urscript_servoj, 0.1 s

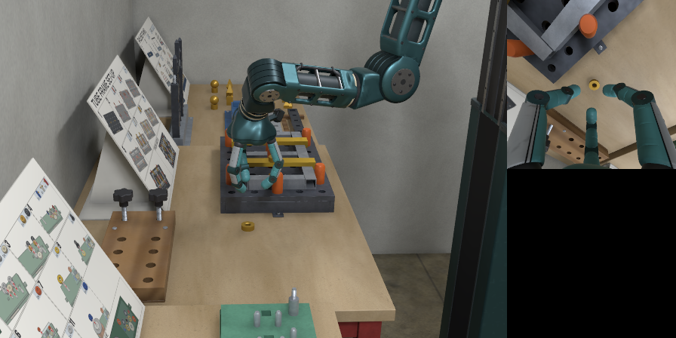R joints -18 8 93 -41 -97 -98, 430 38 60, 0 -1 -100, -34 94 -1, 41, tips 0 -29 152, 25 14 152, -25 15 153. Torso joints 837. Base. Camera 483 1304 599, -4 -93 -37, -100 4 1
servoj([-0.3160, 0.1313, 1.6215, -0.7145, -1.6931, -1.7156])
rq_move(183)
set_thumb([0.000, -0.029, 0.152])
set_index([0.025, 0.014, 0.152])
set_middle([-0.025, 0.015, 0.153])
set_torso([0.837])
set_base([0.000, 0.000, 0.0000])

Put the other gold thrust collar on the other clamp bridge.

servoj([-0.3473, 0.1595, 1.4482, -0.6989, -1.5954, -1.5966])
rq_move(184)
set_thumb([0.000, -0.028, 0.152])
set_index([0.024, 0.014, 0.152])
set_base([0.000, 0.000, 0.0001])
